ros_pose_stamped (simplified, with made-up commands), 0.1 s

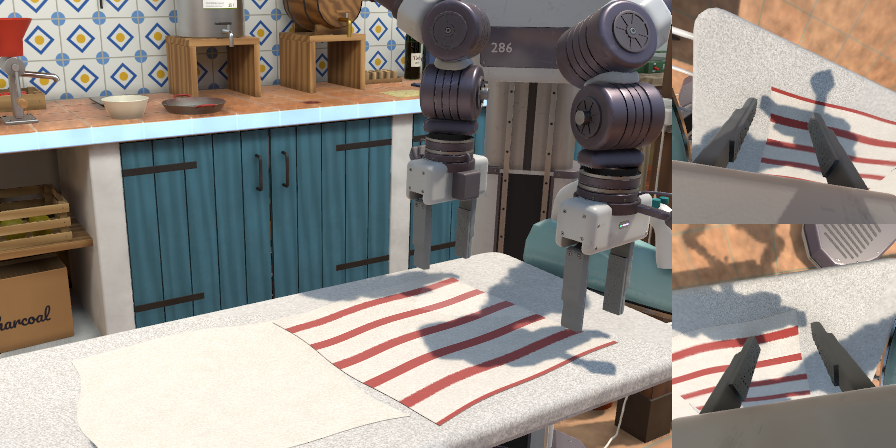R 492 -97 914, 2 -1 -100, -79 61 -2, 68. L 634 93 913, 2 -1 -100, 79 -61 2, 68. Camera 1465 15 1269, -92 -25 -30, -26 97 0
right_pose: {position: {x: 0.4916, y: -0.0969, z: 0.9138}, orientation: {x: -0.439, y: 0.898, z: -0.008, w: 0.005}}
right_gripper: {position: 0.0680}
left_pose: {position: {x: 0.6339, y: 0.0926, z: 0.9132}, orientation: {x: 0.898, y: 0.440, z: 0.007, w: 0.007}}
left_gripper: {position: 0.0680}

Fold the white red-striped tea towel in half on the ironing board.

right_pose: {position: {x: 0.4918, y: -0.0989, z: 0.8925}, orientation: {x: -0.443, y: 0.896, z: -0.008, w: 0.005}}
left_pose: {position: {x: 0.6350, y: 0.0889, z: 0.8913}, orientation: {x: 0.896, y: 0.444, z: 0.005, w: 0.009}}
